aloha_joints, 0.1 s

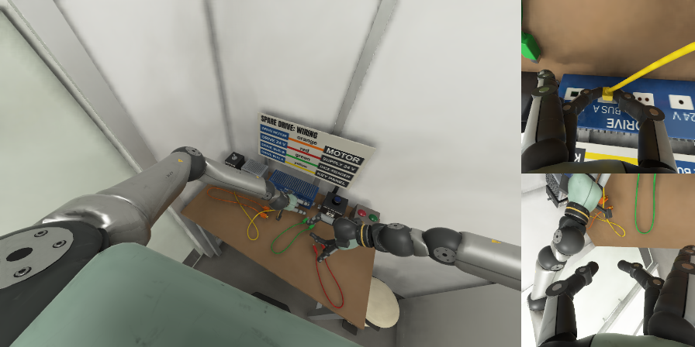R joints 88 58 -124 125 -12 2 -95, 414 -54 240, 11 77 -63, -48 -51 -71, 28, tips 0 -24 145, 23 100 131, 0 22 146, -23 100 131. L joints 66 22 -114 80 -16 -36 25, 624 44 48, 59 -20 -78, 27 96 -4, 9, tips 0 14 143, 23 -84 143, 0 -13 146, -23 -78 145. Torso joints 910. Base. Camera 125 27 814, 61 23 -76, 35 -94 0
[1.152, 0.389, -1.989, 1.403, -0.288, -0.636, 0.437, 0.07, 0.000, 0.014, 0.143, 0.023, -0.084, 0.143, 0.000, -0.013, 0.146, -0.023, -0.078, 0.145, 1.536, 1.007, -2.172, 2.173, -0.215, 0.031, -1.653, 0.22, 0.000, -0.024, 0.145, 0.023, 0.100, 0.131, 0.000, 0.022, 0.146, -0.023, 0.100, 0.131, 0.910, 0.000, 0.000, 0.000]

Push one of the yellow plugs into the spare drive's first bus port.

[1.154, 0.374, -1.978, 1.369, -0.291, -0.618, 0.434, 0.00, 0.000, -0.010, 0.130, 0.023, -0.088, 0.140, 0.000, 0.027, 0.120, -0.023, -0.078, 0.145, 1.535, 1.005, -2.172, 2.168, -0.215, 0.035, -1.652, 0.22, 0.000, -0.023, 0.145, 0.023, 0.103, 0.129, 0.000, 0.022, 0.146, -0.023, 0.103, 0.129, 0.910, 0.000, 0.000, 0.000]
